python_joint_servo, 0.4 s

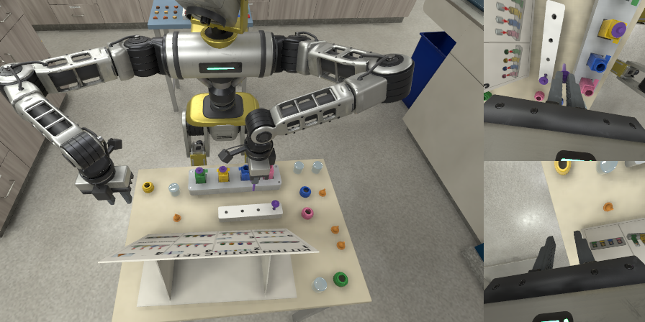R joints 98 65 -98 114 -87 88 -133, 397 -283 985, 0 0 -100, -2 100 0, 34. L joints 112 31 -111 119 -78 73 -5, 351 84 990, 0 0 -100, -100 -2 0, 8. Torso joints 432. Base. Camera 747 8 1614, -59 6 -81, 7 100 2
right.servo_j([1.717, 1.142, -1.718, 1.992, -1.522, 1.532, -2.318])
right.gripper.move(0.034)
left.servo_j([1.952, 0.533, -1.934, 2.082, -1.359, 1.274, -0.090])
left.gripper.move(0.008)
torso.move(0.432)
base.move(0.000, 0.000, 0.000)

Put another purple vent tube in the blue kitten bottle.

right.servo_j([1.718, 1.141, -1.717, 1.991, -1.522, 1.534, -2.318])
left.servo_j([2.015, 0.483, -1.857, 2.311, -1.317, 1.261, 0.183])
left.gripper.move(0.000)
